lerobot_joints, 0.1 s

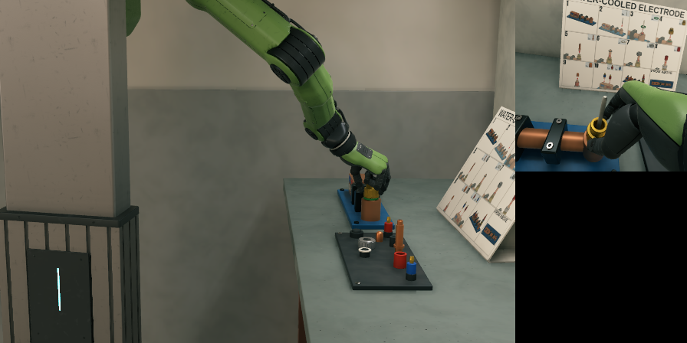R joints -31 53 90 -51 134, 312 -575 86, 42 -2 -91, -4 -100 0, 17, tips 18 23 124, 15 66 125, 6 44 63, -10 42 56. Torso joints 914. Base. Camera -1669 -724 560, 95 20 -22, 21 -98 1
{"j1.pos": -31.5, "j2.pos": 53.5, "j3.pos": 90.1, "j4.pos": -50.5, "j5.pos": 133.6, "grip.pos": 18, "thumb_x.pos": 17.8, "thumb_y.pos": 23.2, "thumb_z.pos": 124.4, "index_x.pos": 15.0, "index_y.pos": 66.5, "index_z.pos": 124.8, "middle_x.pos": 6.5, "middle_y.pos": 44.4, "middle_z.pos": 63.2, "ring_x.pos": -9.8, "ring_y.pos": 42.5, "ring_z.pos": 56.3, "t1.pos": 914.3, "forward.pos": 0.0, "left.pos": 0.0, "turn_left.pos": 0.0}

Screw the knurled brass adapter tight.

{"j1.pos": -29.8, "j2.pos": 51.9, "j3.pos": 90.7, "j4.pos": -54.9, "j5.pos": 134.7, "grip.pos": 2, "thumb_x.pos": 22.3, "thumb_y.pos": 54.9, "thumb_z.pos": 113.4, "index_x.pos": 19.6, "index_y.pos": 39.1, "index_z.pos": 114.5, "middle_x.pos": 6.5, "middle_y.pos": 44.5, "middle_z.pos": 63.2, "ring_x.pos": -10.3, "ring_y.pos": 43.0, "ring_z.pos": 55.8, "t1.pos": 914.4, "forward.pos": 0.1, "left.pos": -0.1, "turn_left.pos": 0.0}
